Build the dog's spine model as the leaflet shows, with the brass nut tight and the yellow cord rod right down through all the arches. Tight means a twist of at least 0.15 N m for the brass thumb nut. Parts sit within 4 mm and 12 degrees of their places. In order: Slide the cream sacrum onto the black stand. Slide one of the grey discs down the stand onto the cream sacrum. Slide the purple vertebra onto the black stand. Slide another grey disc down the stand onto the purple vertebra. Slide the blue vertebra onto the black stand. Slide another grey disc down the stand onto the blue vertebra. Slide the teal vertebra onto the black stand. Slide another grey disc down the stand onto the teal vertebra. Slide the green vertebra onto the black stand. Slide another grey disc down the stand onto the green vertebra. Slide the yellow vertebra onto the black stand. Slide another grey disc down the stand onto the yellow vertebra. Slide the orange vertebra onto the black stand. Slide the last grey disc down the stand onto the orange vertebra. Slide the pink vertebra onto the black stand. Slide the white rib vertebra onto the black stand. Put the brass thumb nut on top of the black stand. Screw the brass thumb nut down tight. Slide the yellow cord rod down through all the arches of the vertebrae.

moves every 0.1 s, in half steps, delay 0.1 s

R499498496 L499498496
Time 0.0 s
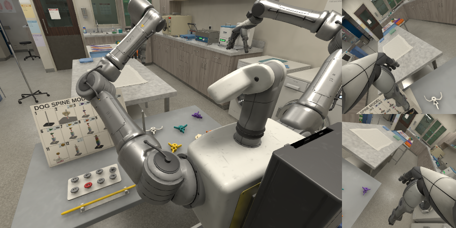C531 R588543492500600500457500590104t509490633i525612635m507613635r489613631e651521404 L463550467500600500543500410104t509510633i525388635m507387635r489387631e433559392

B496502502
B485506508
B470511516
B457515522
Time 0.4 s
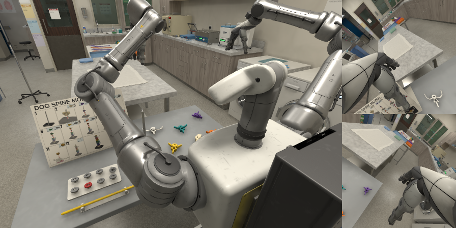C531 R584544487500600499455501589104t509490633i525612635m507613635r489613631e650521399 L460550460500600499545499411104t509510633i525388635m507387635r489387631e432559382

B449518526
B447519527
B450518526
B458515522
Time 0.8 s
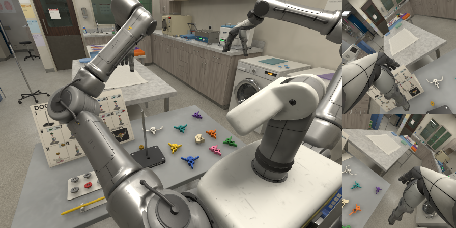C531 R576542466500600500449500586104t509490633i525612635m507613635r489613631e648521387 L454549430500600500551500414104t509510633i525388635m507387635r489387631e431559358

B470511516
B485505508
hold
hold
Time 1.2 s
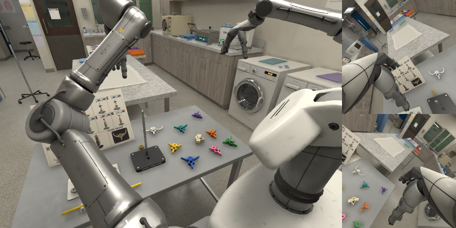C531 R571542456500600500446500584104t509490633i525612635m507613635r489613631e646521378 L451549415500600500554500416104t509510633i525388635m507387635r489387631e431559339

hold
hold
hold
hold
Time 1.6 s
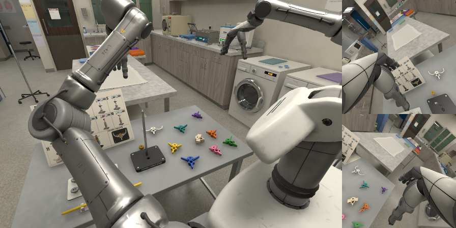C531 R572543457500600500446500584104t509490633i525612635m507613635r489613631e646521378 L451549416500600500554500416104t509510633i525388635m507387635r489387631e431559338

hold
hold
hold
hold
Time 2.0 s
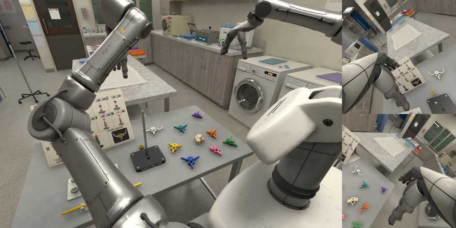C531 R572543457500600500446500584104t509490633i525612635m507613635r489613631e646521378 L451550416500600500554500416104t509510633i525388635m507387635r489387631e431559339

hold
R506498497
R516496499500502502500
R530492499501504506500
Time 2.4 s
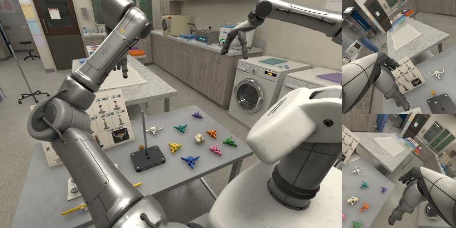C531 R573543457499600500446500584104t509490633i525612635m507613635r489613631e647522378 L451550416500600500554500416104t509510633i525388635m507387635r489387631e431559339

R542492499499504508500e528516496
R555494499500504510500e533520493
R561498500500504510500e540530496
R563504500498504512500e545538501
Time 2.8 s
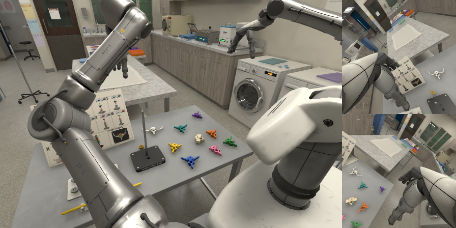C531 R584542458492600500449496586104t509490633i525612635m507613635r489613631e656528377 L451550416500600500554500416104t509510633i525388635m507387635r489387631e431559339

R563512502496502513500e547546505
R559520505494500515500e546554511
R550528506492498515500e544562519
R535538507492496515500e537566527
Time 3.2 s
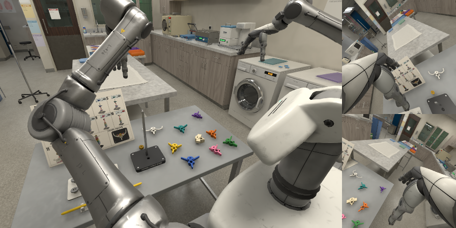C531 R594545460482598497450493586104t509490633i525612635m507613635r489613631e665537378 L451550416500600500554500416104t509510633i525388635m507387635r489387631e431559339

R517544507490492516500e528570536
R499548506490486514500e515570546
R477550506490482512500e505572554
R454550501491478509500e492570564
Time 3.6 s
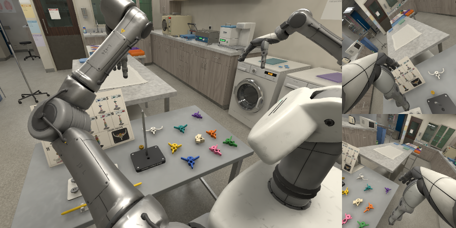C531 R596555462471595488444493583104t509490633i525612635m507613635r489613631e671552385 L451550416500600500554500416104t509510633i525388635m507387635r489387631e431559339

R435544498493476507500e477568574
R418534493495472505500e462556579
R405526487496470501500e450546579
R396516480498470498500e439530577
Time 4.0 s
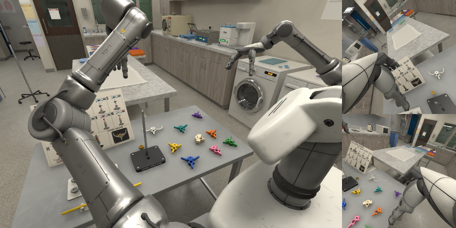C531 R581564461470593478430495571104t509490633i525612635m507613635r489613631e667565399 L451550416500600500554500416104t509510633i525388635m507387635r489387631e431559338

R392508473502470498500e436520569
R397502466503472495500e434508559
R405498462505474495500e435498551
R413494461505476495500e438492542
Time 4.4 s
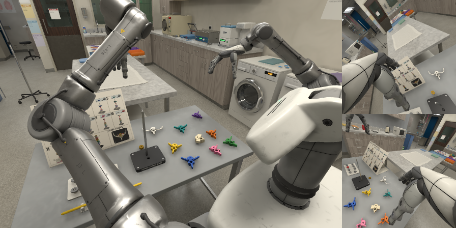C531 R560566456479594473416497554104t509490633i525612635m507613635r489613631e654568413 L451550416500600500554500416104t509510633i525388635m507387635r489387631e431559338

R423492462505478495500e441486536
R435492464507482493500e448486529
R449490470507486495500e457486521
R462492476506490497500e466490516
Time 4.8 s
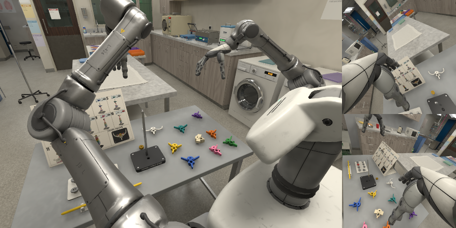C531 R543564448489596475408499540104t509490633i525612635m507613635r489613631e640565421 L451550416500600500554500416104t509510633i525388635m507387635r489387631e431559338

R475496484502494498500e477494510
R490496489e487498506
R497496494
hold
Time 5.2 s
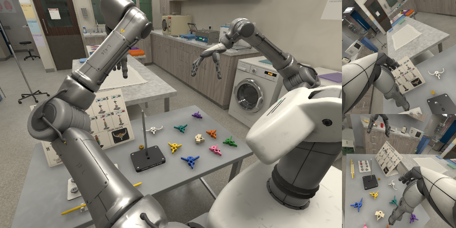C531 R540564446490596476407500537104t509490633i525612635m507613635r489613631e637564422 L451550416500600500554500416104t509510633i525388635m507387635r489387631e431559339

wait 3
R499498494
R499496494
hold
hold
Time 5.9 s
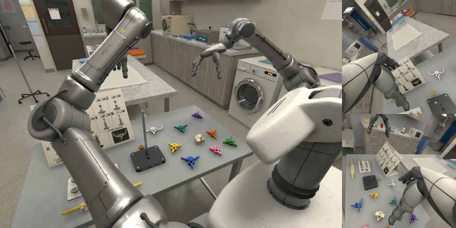C531 R540564446490596476407500537104t509490633i525612635m507613635r489613631e637564422 L451550416500600500554500416104t509510633i525388635m507387635r489387631e431559339

R499498496
hold
Rm500499500
Ri497500500m499484499r500491501
Ri494500500m498457486r499460495
Ri493500499m500443462r500435467
Ri495500499m502457450r501446447
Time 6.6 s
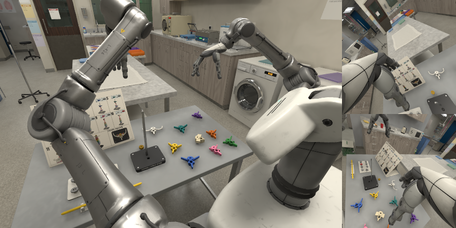C531 R540564446490596475407500537089t509490633i520612635m505578626r488582629e637564422 L451550416500600500554500416104t509510633i525388635m507387635r489387631e431559339

Rm502481464r502476454
hold
Rm500499495r500499492
Rm500500498r500501495
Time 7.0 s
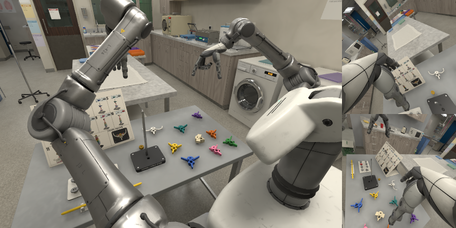C531 R540564446490596476407500537074t509490633i517612634m507547582r489542576e637564422 L451550416500600500554500416104t509510633i525388635m507387635r489387631e431559339

Rr500501496
hold
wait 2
Li499500500m500507500r500502500
Li496500500m499528494r499521500
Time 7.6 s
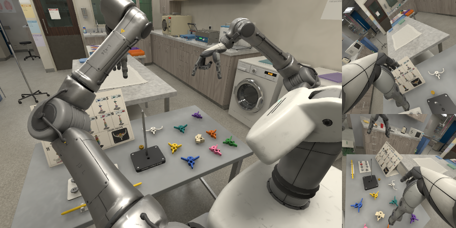C531 R540564446490596475407500537074t509490633i517612634m507547580r489543572e637564422 L451550416500600500554500416104t509510633i525387635m506389635r489387631e431559339

Li493500500m499553474r499555485
Li493500500m500553452r500561458
Lm501530459r501541445
Lm501509479r502513460
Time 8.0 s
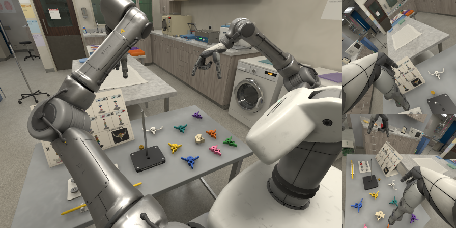C531 R540564446490596475407500537074t509490633i517612634m507547580r489543572e637564422 L451550416500600500554500416075t509510633i517389635m506449596r488452600e431559339

Lm501502492
Lm500501494r500500495
Lr500500498
hold
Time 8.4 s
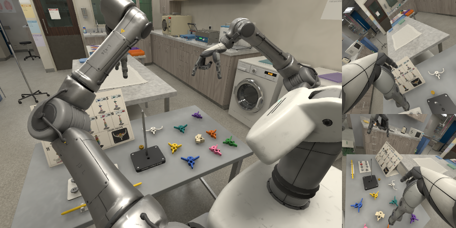C531 R540564446490596475407500537074t509490633i517612634m507547580r489543572e637564422 L451550416500600500554500416073t509510633i516388634m507453581r489457572e431559339

hold
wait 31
R499518496t501505501i500491502
R499544496t501509501i499488502
R500582498t502511500i500487501
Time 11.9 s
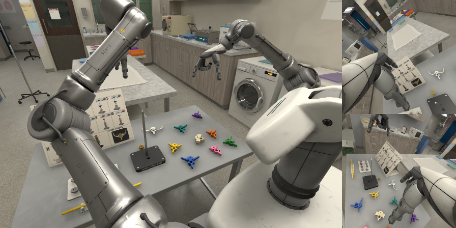C531 R540568445490596476407500537064t510495634i516604636m507547580r489543572e639565422 L451550416500600500554500416073t509510633i516388634m506453580r489457571e431559339

R502612498498500502500t502510500i500489500
R502628498t502509500i500490500
R502628498498500502500t502509500i500490500e533540489
R499626496t502510500i500490500e527536490
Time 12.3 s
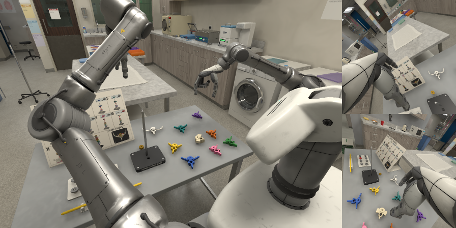C531 R540594446489596474407500537044t512508634i516590636m507547580r489543572e647574419 L451550416500600500554500416073t509510633i516388634m506453580r489457571e431559339

R499626496498500502500t502511500i500490500e521538493
R500628498t502510500i500495500e514546498
R500630498498500502500t500498500e508548501
R500630498498500502500t500507499i501488498m500500499r500500499e506548501
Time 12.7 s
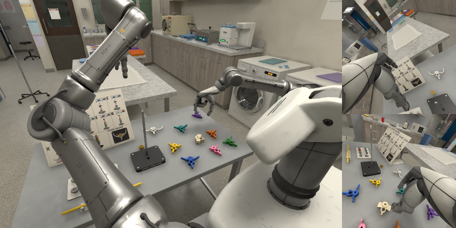C531 R540618446489596473407499537029t513519634i516581636m507547580r489543572e651580418 L451549416500600500554500416073t509510633i516388634m506453580r489457571e431559338

R499622496498500502500t500498500i500498500m500501500r501500500
R501592496t500502500m500500501r501500500
R501558496t500503501i499503501m500500501r500500501
R500526498r499500500
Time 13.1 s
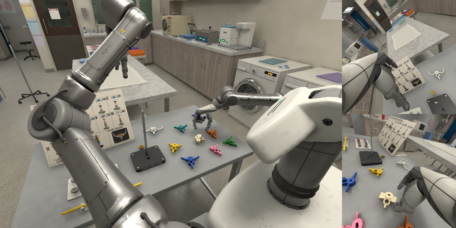C531 R540641445487595471407499537028t513519634i517578636m507547581r490543571e652589418 L451550416500600500554500416073t509510633i516388634m506453580r489457571e431559338

Rt500505499i500494499m500500499
Rt500502500i500499500
Rt500501500
Ri500502500
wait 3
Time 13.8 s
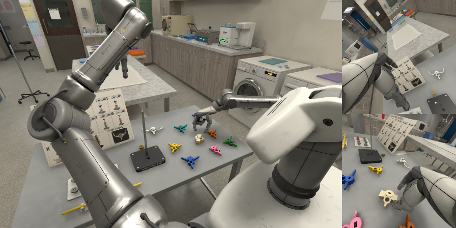C531 R540643446487595472407499537022t514524634i517577635m507547580r489543571e652591418 L451550416500600500554500416073t509510633i516388634m506453580r489457571e431559338

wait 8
R500510498
R498524498500498500500
R498530498
R498528498500498500500
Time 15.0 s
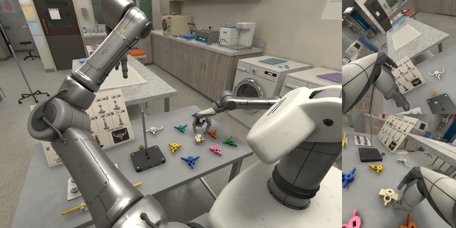C531 R540646446488595472407499536022t514524634i517577635m507547580r489543571e652592418 L451550416500600500554500416073t509510633i516388634m506453580r489457571e431559338

R499524496
R499520496
R499512496
hold
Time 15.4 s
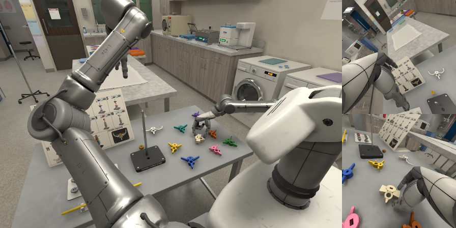C531 R540652446488595471407499536022t514524634i517577635m507547580r489543571e651595419 L451550416500600500554500416073t509510633i516388634m506453580r489457571e431559339

hold
Rt501502500i500499500
Rt501506500i500495500
Rt502509500i500492500
Rt502510500i500490500m500500501
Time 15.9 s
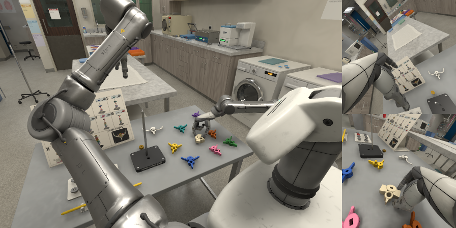C531 R540652445488595471407499536017t515528634i517574636m507547580r489543571e651596419 L451550416500600500554500416073t509510633i516388634m506453580r489457571e431559338

Rt501510500i500489500
Rt500504499i500495499m500501500
Rt501519493i503481492m500500497r500501497
Rt504534484i507467483r500500497
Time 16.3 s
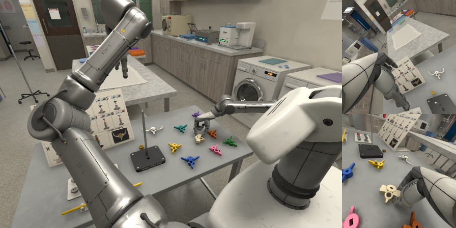C531 R540652445488595472407499536007t516534635i516568636m507548580r489543571e651596419 L451550416500600500554500416073t509510633i516388634m506453580r489457571e431559338

Rt505540480i508463480m500500497r500500497
Rt505539480m500500497r500500497
R500494498t505540480i508462480m500500497r500500497
R500486498t505539480i508461479m500500497r500501497
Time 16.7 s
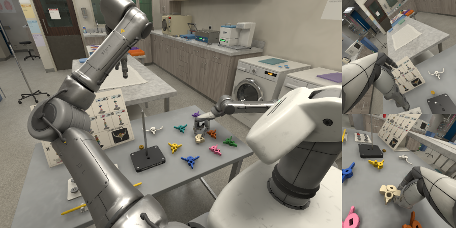C531 R540652445488595471407499536005t516536634i517567635m507548575r489544566e651596419 L451550416500600500554500416073t509510633i516388634m506453580r489457571e431559338

R500476498t505539480m500500497r500501497
R500472498t505539480m500500497r500501497
R500474498t505539480m500500497r500501497
R500482498t505539480m500500497
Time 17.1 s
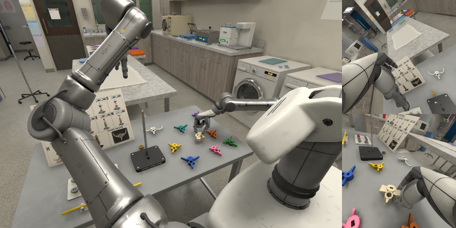C531 R540647446488595472407499536005t516537634i517567635m507548572r489545562e652593418 L451550416500600500554500416073t509510633i516388634m506453580r489457571e431559338

Rt505539480m500500497r500501498
Rt505539480m500501497
Rt505539480r500501499
Rt505539480
Rt505539480
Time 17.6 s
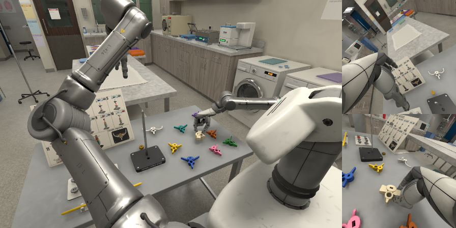C531 R540646446488595472407499536005t516537634i517567635m507549568r489547560e652593418 L451550416500600500554500416073t509510633i516388634m506453580r489457571e431559338

Rt505539480
Rt504539480
Rt504539480
Rt504539480
Rt504539480
Rt504539480
Rt504539480
R499486496t504539480
R497468494500502500500t504539480
R482444489500508500500t504539480
R462426478500518498500t504539480
R446416468500524498500t504539480
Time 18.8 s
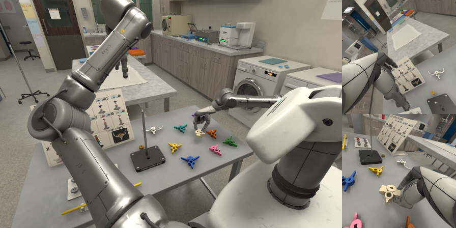C531 R538638444487595472408499540005t516537634i517567635m507549568r489547560e650590419 L451550416500600500554500416073t509510633i516388634m506453580r489457571e431559338

R440414465498526500500t504539480
R438412465498526500500t504539480
R438412465500528500500t504539480e444480531
R437412463500528500500t504539480e436476532
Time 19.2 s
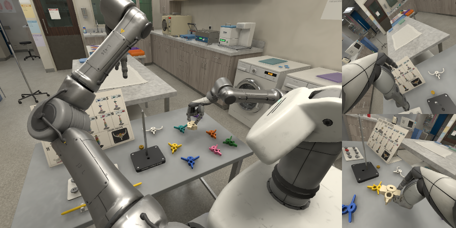C531 R526623438483595473416500554005t516537634i517567635m507549568r489547560e644587423 L451550416500600500554500416073t509510633i516388634m506453580r489457571e431559338

R439412463500528500500t504539480e426474532
R439412463500528500500t504539480e422470531
R437412463500526500500t504539480e415462528
R437410463500526500500t504539480
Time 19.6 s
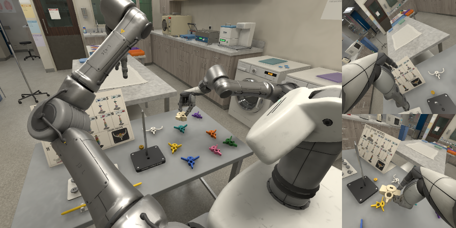C531 R514605431478595478429500571005t516537634i517567635m507549568r489547560e630581429 L451550416500600500554500416073t509510633i516388634m506453580r489457571e431559339

R437412463498528500500t504539480
R437412461500528500500t504539480
R437414461500528500500t504539480
R432430454500528500500t504539480
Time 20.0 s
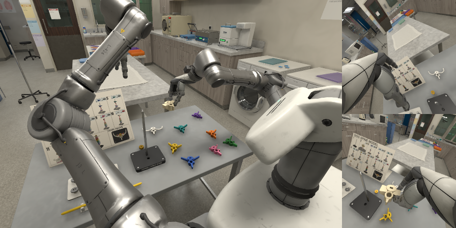C531 R500586425474595482445501584005t516537634i517567635m507549568r489547560e610570433 L451550416500600500554500416073t509510633i516388634m506453580r489457571e431559339

R426460443500528500500t504539480
R432486442500524500500t504539480
R450500453500518500500t504539480
R473504470502510502500t504539480
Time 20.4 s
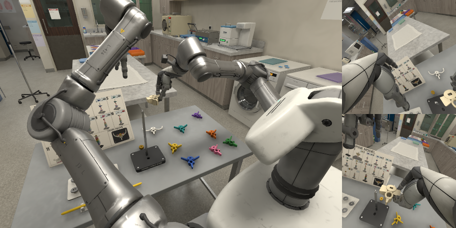C531 R484577413471595487464502593005t516537634i517567635m507549568r489547560e584559430 L450550416500600500554500416073t509510633i516388634m506453580r489457571e431559339

R490502487t504539480
Rt504539480
R502498498t504539480
Rt504539480
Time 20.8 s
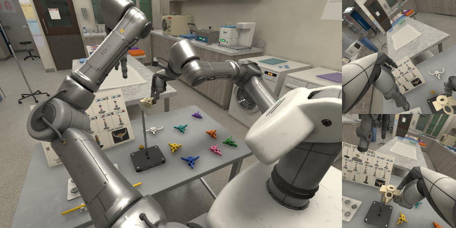C531 R482577411470595489467501594005t516537634i517567635m507549568r489547560e581558430 L451550416500600500554500416073t509510633i516388634m506453580r489457571e431559339

R502498498t504539480
Rt504539480
R504500499t504539480
Rt504539480
Rt504539480
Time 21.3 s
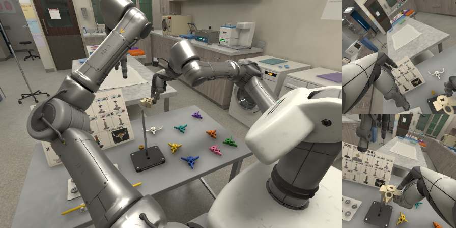C531 R482578411470595489467501594005t516537634i517567635m507549568r489547560e582558430 L451550416500600500554500416073t509510633i516388634m506453580r489457571e431559339

Rt504539480
Rt504539480
Rt504539480
Rt504539480
Rt504539480
Rt504539480
Rt504538480
Rt504538480
Rt504538480
Rt504538480
Rt504538481
Rt503538481
Rt503538480
Rt503538480
Rt503538480
Rt503538481
R499498496t503538481
R487500492t503538481i508460478
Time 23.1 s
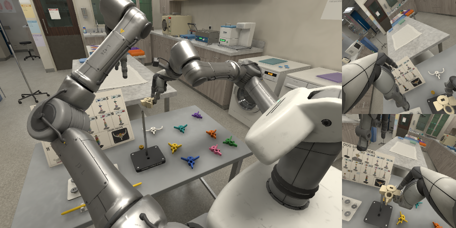C531 R482578411470595489467501594005t516537633i517567635m507549568r489547560e582559430 L451550416500600500554500416073t509510633i516388634m506453580r489457571e431559339

R472504488t503538481e475500496
R470510489500500502500t503538481e475502496
R478512491t503538481
R491516493t503538481
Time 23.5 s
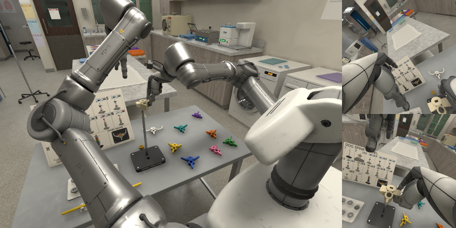C531 R476579409469594489467501594005t516536633i517567635m507549568r489547560e578558429 L450550416500600500554500416073t509510633i516388634m506453580r489457571e431559339

R499520496t503538481
R502524498t503538481
R502524498t503538481
R502520498t503538481
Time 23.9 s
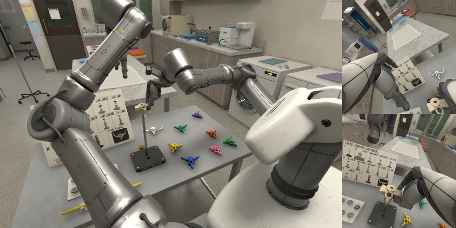C531 R476584409469594489467500594005t516537633i517567635m507549568r489547560e576561429 L451550416500600500554500416073t509510633i516388634m506453580r489457571e431559339

R502516498t503538481
Rt503538481
R502502498t503538481
Rt503538481
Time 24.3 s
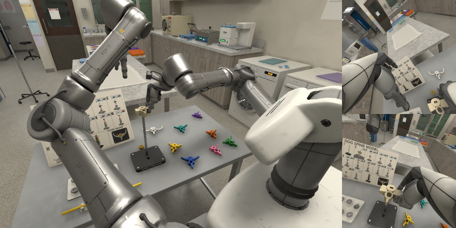C531 R476587409469594489467500594005t516537633i517567635m507549568r489547560e577563430 L451550416500600500554500416073t509510633i516388634m506453580r489457571e431559339

Rt503538481
Rt503538481
Rt503538481
Rt503538481
Rt503538481
Rt503538481
Rt503538481
Rt503538481
Rt503538481
Rt503538481
Rt503538481
Rt503538481
Rt503538481
Rt503538481
Rt503538481
Rt503538481
Rt503538481
R502504498t503538481
R502522498t503538481
R502544498t503538481
R502568498t502538481
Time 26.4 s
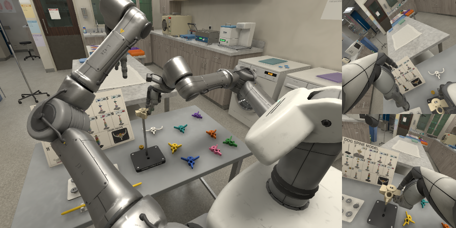C531 R476591409469594489467500594005t516537633i517567635m507549568r489547560e577564430 L451550416500600500554500416073t509510633i516388634m506453580r489457571e431559339

R502586498t502538481
R502594498t502538481
R502596498t502538481e504560510
R502596498t502538481
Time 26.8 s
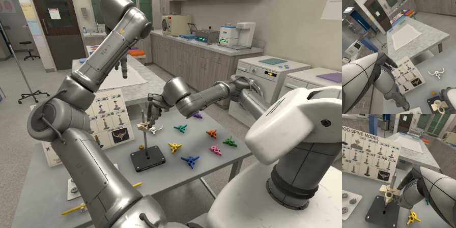C531 R476612409469594489467500594005t516537633i517567635m507549568r489547560e577578433 L451550416500600500554500416073t509510633i516388634m506453580r489457571e431559339

R502594498t502538481
R502594498t502538481
R502594498t502538481
R502592498t502538481e504560499
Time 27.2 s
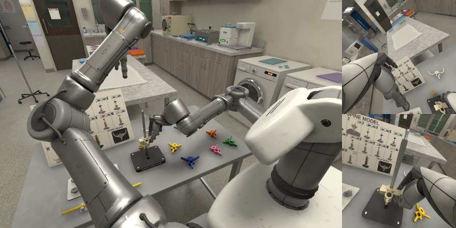C531 R476629409469594489467500594005t516537633i517567635m507549568r489547560e577589434 L451550416500600500554500416073t509510633i516388634m506453580r489457571e431559339

R502582498t502538481
R502558498t502538481
R502538498t502538481
R502524498t502538481
